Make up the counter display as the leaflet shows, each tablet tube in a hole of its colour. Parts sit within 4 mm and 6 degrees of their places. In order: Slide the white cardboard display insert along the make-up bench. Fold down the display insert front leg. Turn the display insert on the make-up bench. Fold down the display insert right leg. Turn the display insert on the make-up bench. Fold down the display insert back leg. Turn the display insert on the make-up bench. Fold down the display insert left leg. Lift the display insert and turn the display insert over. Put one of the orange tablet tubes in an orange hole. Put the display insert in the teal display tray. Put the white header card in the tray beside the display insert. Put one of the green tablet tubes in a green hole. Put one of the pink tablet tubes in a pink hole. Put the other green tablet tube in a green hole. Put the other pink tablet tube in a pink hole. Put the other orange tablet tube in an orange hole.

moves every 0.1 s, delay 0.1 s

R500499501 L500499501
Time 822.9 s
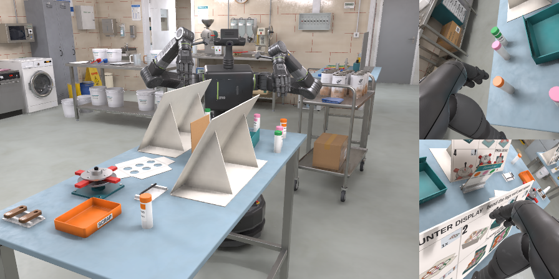C518 R478561681500600500504500400096t515488623i521606624m504606625r487607622l472604602e426565737 L584579694500600500498500600096t515512623i521394624m504394625r487393622l472396602e638583741

R500496502 L500496502
R500490503e499490504 L500490502e499493502
R500482503499500500500e499480508 L500482503499500500500e498486504
R500475504e499473509 L500476503e496481505
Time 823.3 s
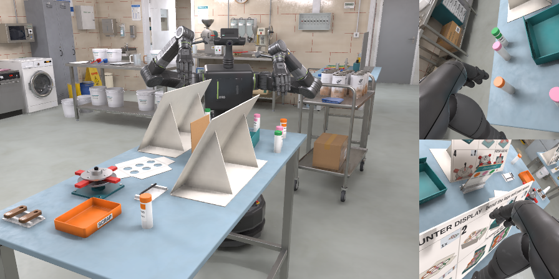C518 R478559681500600500504500400096t515488623i521606624m504606625r487607622l472604602e426564738 L584577694500600500498500600096t515512623i521394624m504394625r487393622l472396602e637582741

R500472503e502472508 L500473503e494480504
R500471501e503470508 L500471501e493477504
R500473500e502471508 L500473500e494477504
R501478501e501475507 L500478500e496480505
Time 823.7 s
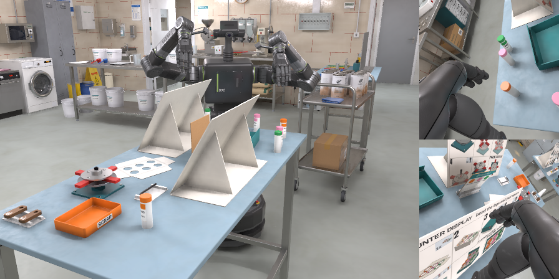C518 R478548682500600499504499400096t515488623i521606624m504606625r487607622l472604602e426552741 L584565695499600499498501600096t515512623i521394624m504394625r487393622l472396602e635573743

R501477501e501475506 L500478501e496480505
R500475500e502473506 L500475501e496478505
R500475500e501473506 L500475501e496477505
R500477501e501474506 L500476501e497478504
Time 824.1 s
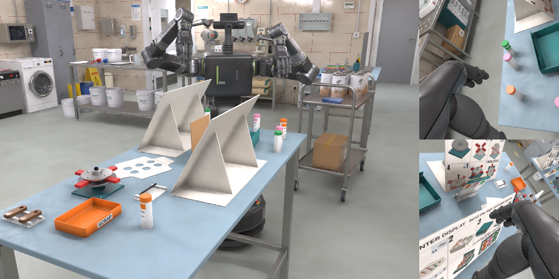C518 R478538682500600500504500400096t515488623i521606624m504606625r487607622l472604602e427541744 L584556694500600500498500600096t515512623i521394624m504394625r487393622l472396602e633564745

R500480501e500477505 L500479500e497481503
R500480500e501478504 L500480500e496483502
R500480500e501478503 L500480500e496483502
R500479500e501477503 L500479501e496482502
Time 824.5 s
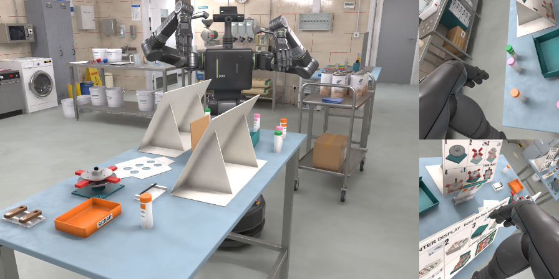C518 R478530681500600500504500400096t515488623i521606624m504606625r487607622l472604602e427531746 L584548694500600500498500600096t515512623i521394624m504394625r487393622l472396602e632556746

R500481500e500477503 L500481501e496483502
R500485500500500500500e499480503 L501485500e497487502
R500492501 L501493500501500500500
hold
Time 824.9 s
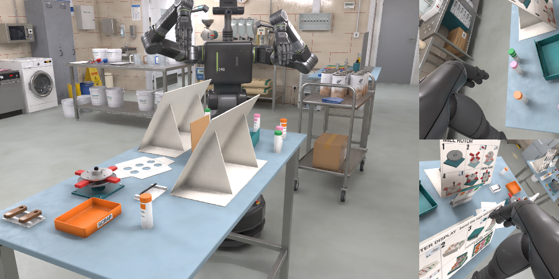C518 R478524681500600500504500400096t515488623i521606624m504606625r487607622l472604602e427522748 L584542694500600500498500600096t515512623i521394624m504394625r487393622l472396602e631549747

L500499501
hold
hold
hold
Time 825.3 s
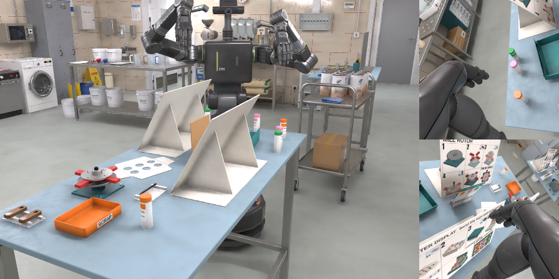C518 R478524681500600500504500400096t515488623i521606624m504606625r487607622l472604602e427522748 L584542694500600501498499600096t515512623i521394624m504394625r487393622l472396602e630549747

B500499501
R500499501 B497496504
B493491509
B489485515
